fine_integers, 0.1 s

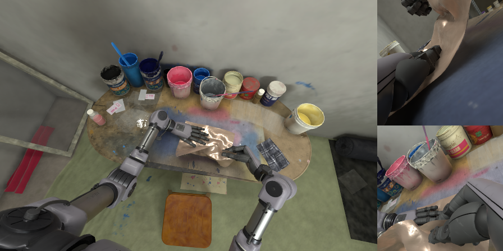R 428 -45 626, -23 90 -36, 96 14 -26, 0, tips 16 40 126, 21 52 126, 5 54 127, -11 47 122, -28 48 109. L 473 134 454, 7 -40 -91, -13 90 -41, 30, tips 56 -104 74, 30 -144 97, 5 -154 102, -20 -145 97, -44 -123 85. Base. Camera 216 26 1248, 39 18 -91, 42 -91 0
42849,-4496,62605,-14408,-13900,-6830,0,1610,4035,12620,2079,5178,12604,500,5363,12713,-1073,4695,12209,-2824,4793,10935,47262,13390,45412,-2236,30294,-6445,2983,5552,-10387,7406,3036,-14381,9673,500,-15359,10152,-2014,-14506,9750,-4449,-12302,8452,0,0,0

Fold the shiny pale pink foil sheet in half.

44957,-4221,62490,-14829,-12791,-5393,0,1715,6471,11719,1989,3937,12135,500,4412,12243,-1027,4684,12201,-2846,4870,10931,46902,13510,44798,-2272,30487,-5916,1499,5571,-10380,7404,2935,-13969,10165,500,-14498,11023,-2016,-14320,9883,-4429,-12415,8366,-6,20,-1
